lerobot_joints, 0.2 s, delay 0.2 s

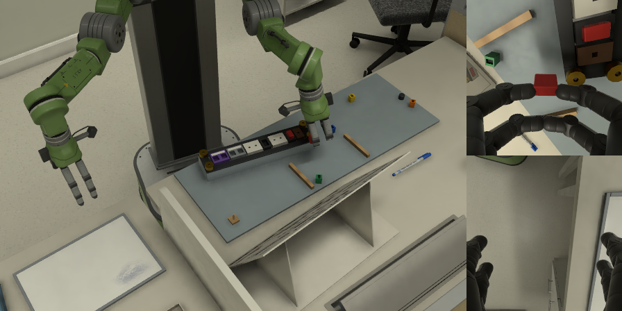R joints 35 -26 89 38 136 125 86, 407 -428 92, 0 0 -100, 97 25 0, 126, tips 18 -74 147, 18 74 147, -18 74 147, -18 -74 147. L joints -4 -17 64 62 32 -126 31, 513 218 88, 14 20 -97, -96 26 -8, 19, tips 19 18 131, 18 -16 130, -18 -7 127, -18 6 127. Torso joints 684. Base. Camera 1370 -361 1129, -63 24 -74, 37 93 -2
{"right_j1.pos": 35.3, "right_j2.pos": -26.3, "right_j3.pos": 89.0, "right_j4.pos": 37.8, "right_j5.pos": 136.3, "right_j6.pos": 125.0, "right_j7.pos": 86.1, "right_grip.pos": 100, "right_thumb_x.pos": 18.4, "right_thumb_y.pos": -73.8, "right_thumb_z.pos": 146.7, "right_index_x.pos": 18.4, "right_index_y.pos": 73.7, "right_index_z.pos": 146.7, "right_middle_x.pos": -18.4, "right_middle_y.pos": 73.7, "right_middle_z.pos": 146.7, "right_ring_x.pos": -18.4, "right_ring_y.pos": -73.7, "right_ring_z.pos": 146.7, "left_j1.pos": -4.2, "left_j2.pos": -17.4, "left_j3.pos": 63.9, "left_j4.pos": 62.0, "left_j5.pos": 31.9, "left_j6.pos": -125.7, "left_j7.pos": 30.6, "left_grip.pos": 15, "left_thumb_x.pos": 18.6, "left_thumb_y.pos": 18.2, "left_thumb_z.pos": 130.5, "left_index_x.pos": 18.4, "left_index_y.pos": -16.3, "left_index_z.pos": 130.5, "left_middle_x.pos": -18.4, "left_middle_y.pos": -6.6, "left_middle_z.pos": 126.7, "left_ring_x.pos": -18.4, "left_ring_y.pos": 6.2, "left_ring_z.pos": 126.7, "t1.pos": 683.9, "forward.pos": 0.0, "left.pos": 0.0, "turn_left.pos": 0.0}

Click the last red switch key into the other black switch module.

{"right_j1.pos": 35.3, "right_j2.pos": -26.3, "right_j3.pos": 89.1, "right_j4.pos": 37.7, "right_j5.pos": 136.3, "right_j6.pos": 125.1, "right_j7.pos": 86.1, "right_grip.pos": 100, "right_thumb_x.pos": 18.4, "right_thumb_y.pos": -73.8, "right_thumb_z.pos": 146.7, "right_index_x.pos": 18.4, "right_index_y.pos": 73.6, "right_index_z.pos": 146.7, "right_middle_x.pos": -18.4, "right_middle_y.pos": 73.6, "right_middle_z.pos": 146.7, "right_ring_x.pos": -18.4, "right_ring_y.pos": -73.6, "right_ring_z.pos": 146.7, "left_j1.pos": -15.8, "left_j2.pos": -28.2, "left_j3.pos": 71.0, "left_j4.pos": 65.4, "left_j5.pos": 36.7, "left_j6.pos": -129.3, "left_j7.pos": 57.4, "left_grip.pos": 3, "left_thumb_x.pos": 18.5, "left_thumb_y.pos": 10.4, "left_thumb_z.pos": 126.8, "left_index_x.pos": 18.4, "left_index_y.pos": -3.3, "left_index_z.pos": 124.2, "left_middle_x.pos": -18.4, "left_middle_y.pos": -3.2, "left_middle_z.pos": 125.0, "left_ring_x.pos": -18.4, "left_ring_y.pos": 3.5, "left_ring_z.pos": 125.0, "t1.pos": 682.9, "forward.pos": 0.0, "left.pos": 0.0, "turn_left.pos": 0.0}
